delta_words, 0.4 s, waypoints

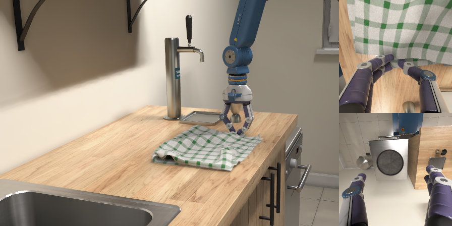R 376 6 1960, 0 100 0, -41 0 -91, 126, tips 0 -75 146, 12 74 147, -12 74 147. L 200 412 1452, -2 100 -5, -91 0 41, 8, tips 0 13 144, 12 -12 146, -12 -12 146. Camera 1340, -1 23 97, 100 4 0

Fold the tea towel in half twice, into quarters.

R right 0 L right 4 down 1 near 2 tipright 1 close 8t500486495i500511496m500512496
